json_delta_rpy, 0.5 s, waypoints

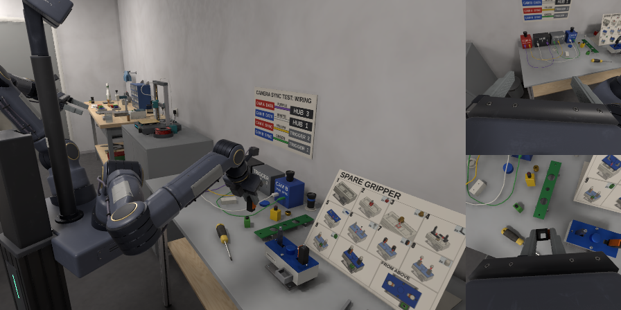R 303 -532 1066, 55 0 -84, -3 -100 -1, 24. L 249 340 1284, 69 -58 -43, -66 -75 -6, 110. Base. Camera -452 -1004 1497, 77 56 -30, 59 -81 0

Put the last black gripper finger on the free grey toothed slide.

{"right": {"position": {"x": -17.8, "y": -98.1, "z": -11.6}, "rotation": {"roll": -0.5, "pitch": -0.1, "yaw": -23.2}, "grip": 0.00}, "left": {"position": {"x": 0.1, "y": -0.1, "z": 0.1}}, "base": {"forward": 0.0, "left": 0.1, "turn_left": 0.0}}
